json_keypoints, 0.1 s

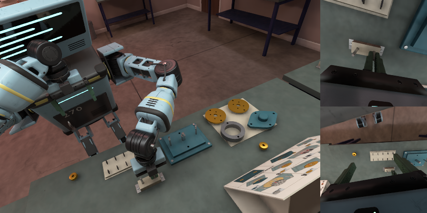R 299 7 298, 0 0 -100, 0 100 0, 110. L 574 120 50, 0 0 -100, 17 99 0, 7. Base. Camera 907 61 676, -68 30 -67, 53 83 -16
{"right": {"points": [299.0, 6.7, 417.9, 299.1, -58.3, 297.9, 299.0, 71.7, 297.9]}, "left": {"points": [575.0, 120.1, 169.8, 576.8, 133.2, 49.8, 572.2, 106.7, 49.8]}, "base": [0.0, 0.0, 0.000]}

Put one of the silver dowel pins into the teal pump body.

{"right": {"points": [298.9, 6.7, 417.9, 299.0, -58.4, 297.9, 298.9, 71.6, 297.9]}, "left": {"points": [574.8, 120.1, 182.8, 576.2, 129.9, 62.8, 572.7, 110.0, 62.8]}}
